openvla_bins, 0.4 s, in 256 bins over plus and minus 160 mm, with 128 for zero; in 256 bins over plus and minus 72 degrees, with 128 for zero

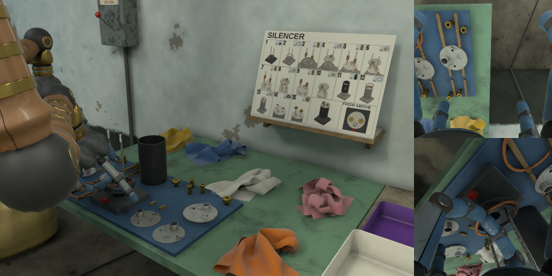R -287 133 1012, 24 78 58, 57 -60 56, 0, tips 0 -7 163, 122 0 174, -1 9 163, -122 0 174. L -516 -30 1197, 0 94 33, -99 4 -10, 195, tips 0 110 179, 110 0 179, 0 -110 179, -110 0 179. Base. Camera 540, 0 -94 -33

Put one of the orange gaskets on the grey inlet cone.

128 132 129 128 128 128 0 128 131 126 126 128 129 128 128 128 131 128 129 128 128 128 128 128 128 255 128 128 128 128 128 128 128 128 128 128 128 128 128 128 128
